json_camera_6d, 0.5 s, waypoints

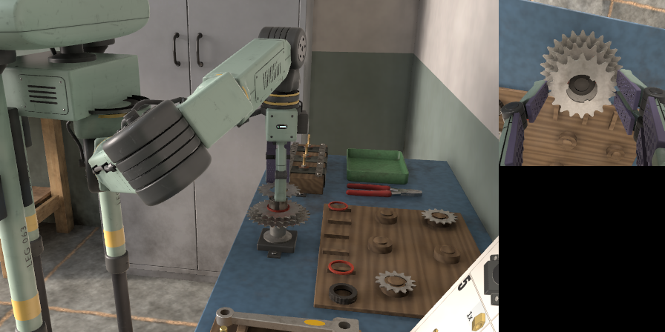R 54 33 929, 0 94 34, 0 -34 94, 75. Base. Camera 459, 0 -94 -34
{"arm": {"position": [0.054, 0.033, 0.929], "rotation": [-1.000, -0.001, 0.001, 0.001, -0.339, 0.941], "gripper": 0.075}, "base": [0.000, 0.000, 0.000]}

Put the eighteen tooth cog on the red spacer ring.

{"arm": {"position": [0.054, 0.040, 0.931], "rotation": [-1.000, 0.000, 0.001, 0.001, -0.340, 0.940], "gripper": 0.064}, "base": [0.000, 0.000, 0.000]}
